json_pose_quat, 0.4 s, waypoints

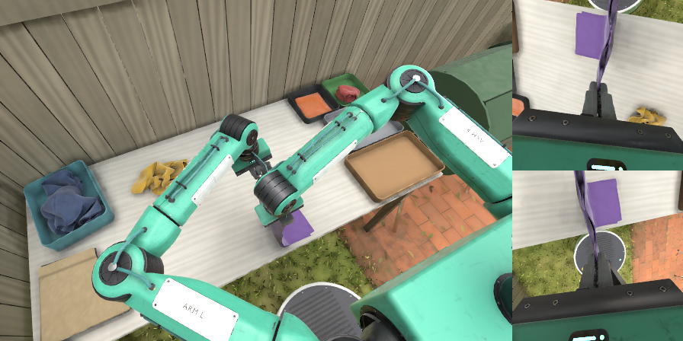R 409 149 362, 7 -22 -97, 0 -98 22, 3. L 560 151 363, -7 -22 -97, 0 98 -22, 3. Base. Camera 181 355 1067, 47 -25 -85, -44 -90 2
{"right": {"position": [0.409, 0.149, 0.362], "rotation": [0.108, 0.993, 0.004, 0.036], "gripper": 0.003}, "left": {"position": [0.560, 0.151, 0.363], "rotation": [0.036, -0.002, -0.993, 0.110], "gripper": 0.003}, "base": [0.000, 0.000, 0.000]}

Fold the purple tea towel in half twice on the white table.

{"right": {"position": [0.410, 0.107, 0.404], "rotation": [0.089, 0.995, 0.004, 0.034], "gripper": 0.002}, "left": {"position": [0.561, 0.107, 0.406], "rotation": [0.036, -0.001, -0.995, 0.088], "gripper": 0.002}}
